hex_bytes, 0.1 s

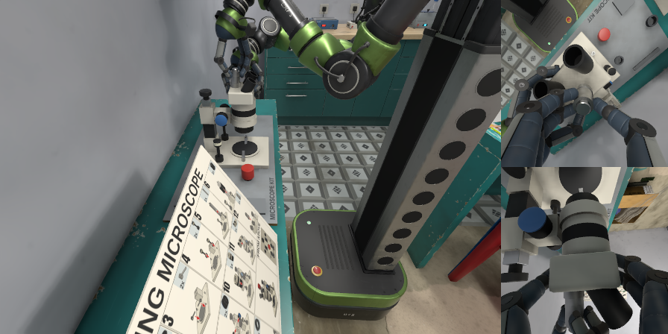R -29 266 726, -6 57 -82, 100 2 -6, 65, tips 0 -41 144, 12 41 146, -12 41 146. L -50 206 704, 0 100 0, -80 0 -60, 17, tips 0 18 145, 12 -17 147, -12 -16 147. Base. Camera 1279, -1 62 79, 100 2 0

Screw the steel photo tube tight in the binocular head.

80080080080080080099C8008008008008008008008008007FF8038088008018E4FD8800800800800800800800800800800800800
